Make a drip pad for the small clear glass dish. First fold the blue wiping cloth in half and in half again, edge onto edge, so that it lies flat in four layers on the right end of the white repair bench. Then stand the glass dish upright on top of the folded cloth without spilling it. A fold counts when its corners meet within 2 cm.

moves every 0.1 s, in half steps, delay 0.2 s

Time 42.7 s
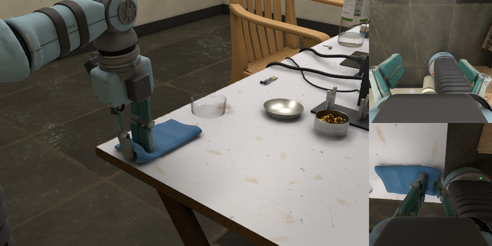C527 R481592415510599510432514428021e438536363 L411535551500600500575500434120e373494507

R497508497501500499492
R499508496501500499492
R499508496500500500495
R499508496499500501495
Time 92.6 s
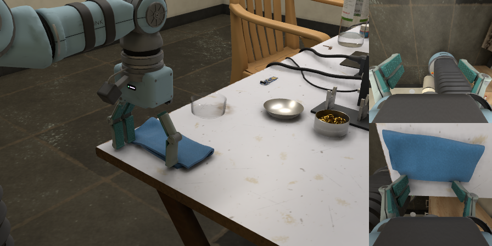C527 R486594414501600500578499438098e442533373 L411532551500600500575500434120e373491507

R503512497
R506510497499498501504
R506508497
R504508496
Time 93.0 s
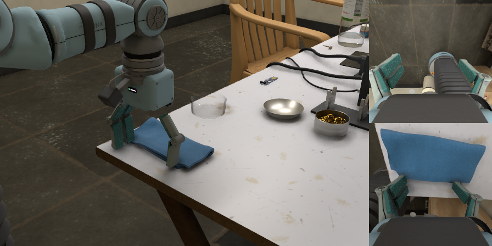C527 R487595414500600501579500439105e443533373 L411532551500600500575500434120e373491507

R504508496500498500500
R504508496500498500505
R504510496
R504508499
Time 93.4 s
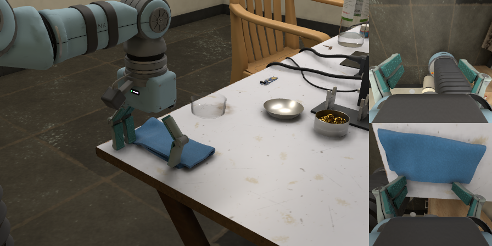C527 R488596414500600501580501440108e443532373 L411532551500600500575500434120e373491507

R503504497
R501500499
R500486500
R499470501499500499490
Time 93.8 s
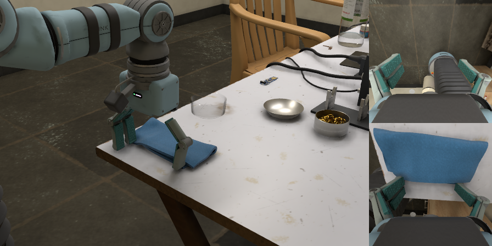C527 R488596413500600501580501440115e444532373 L411532551500600500575500434120e373491507

R494464511499500499490
R490466521497502500490
R486468528499504501469
R483468534500506500461
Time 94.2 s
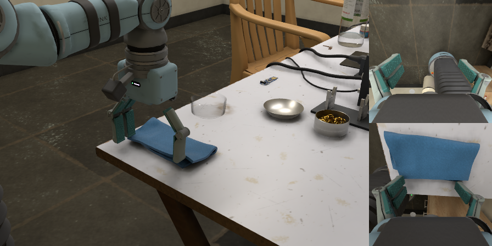C527 R488591414501600501580500440107e444532372 L411532550500600500575500434120e373491507

R488474530
R492482520499504501500
R496490510
hold
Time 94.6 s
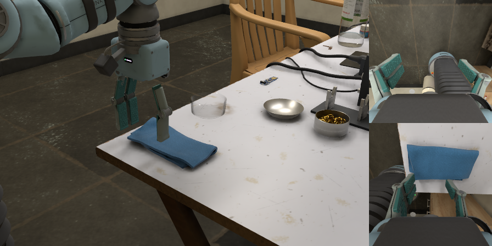C527 R485585421501600500578499437066e443533377 L411532551500600500575500434120e373491507

hold
hold
R503510489500498503514
R508522474499494504533
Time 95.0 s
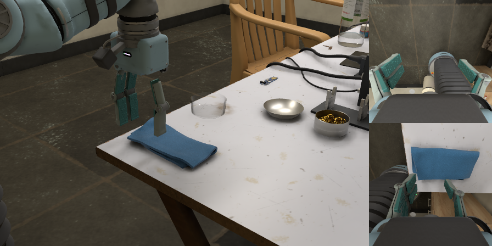C527 R484584422501600500577499436065e443533378 L411532551500600500575500434120e373491507

R511528466497494503500
R514528466497494503519
R510528476
R504526487497498500500
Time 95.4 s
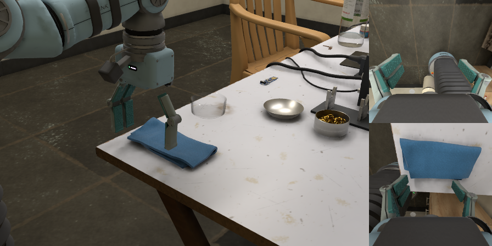C527 R486589416498600498579501439100e444532376 L411532551500600500575500434120e373491507

R500524494
R500520500
R500510500
hold
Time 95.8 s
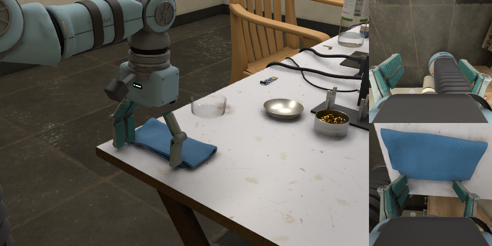C527 R487594414497600497580501441101e444532376 L411532551500600500575500434120e373491507

hold
R500506500
hold
R501506499500500500503
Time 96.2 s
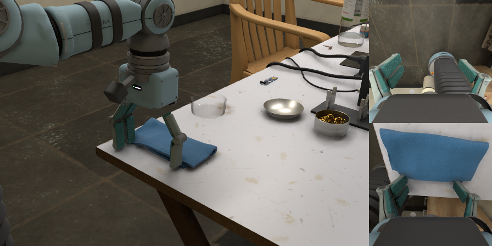C527 R487595414497600497580500441102e444532376 L411532551500600500575500434120e373491507

R503508497500500500505
R504510496
R503508497499500501504
R503506497
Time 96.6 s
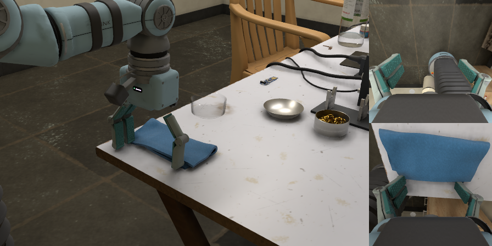C527 R488595414497600497581501441109e444532376 L411532551500600500575500434120e373491507

R503506497
R504506496
R504506496500502500504
R504508496
